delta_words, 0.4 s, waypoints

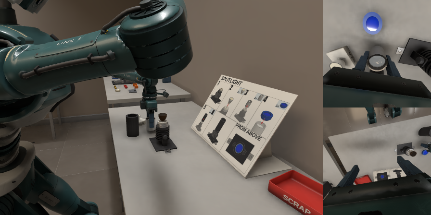R -7 88 577, 0 100 0, -33 0 94, 110. L -54 377 940, 0 100 0, 26 0 -97, 47. Base. Camera 419, 0 30 95, 100 0 0

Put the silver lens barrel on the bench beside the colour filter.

R right 0 L down 6 away 1 tipaway 0 close 6 B500500500
